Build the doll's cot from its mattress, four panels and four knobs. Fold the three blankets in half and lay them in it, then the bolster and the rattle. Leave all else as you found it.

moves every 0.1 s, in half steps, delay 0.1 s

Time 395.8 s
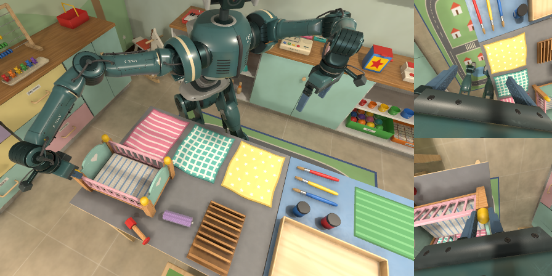C554 R385681336508598520407500536025e407608393 L590628381500600500418500443110e619593447

hold
R500504500501500502515
R500502500
hold
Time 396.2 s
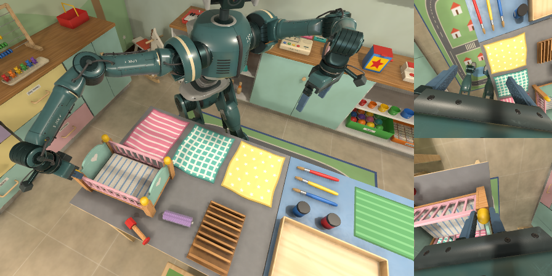C554 R385681336507598520407500536033e407608393 L590628381500600500418500443110e619593447

hold
hold
R499498498
hold
hold
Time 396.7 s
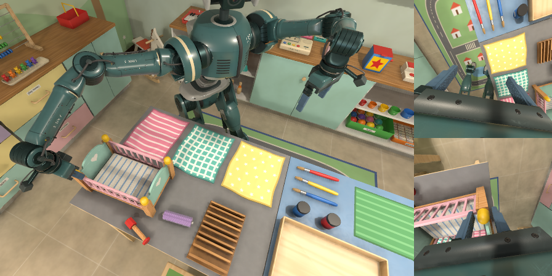C554 R385681336507598520407500536040e407608393 L590628381500600500418500443110e619593447

hold
R500468500499500498504
R500438500499500498515
R506424506
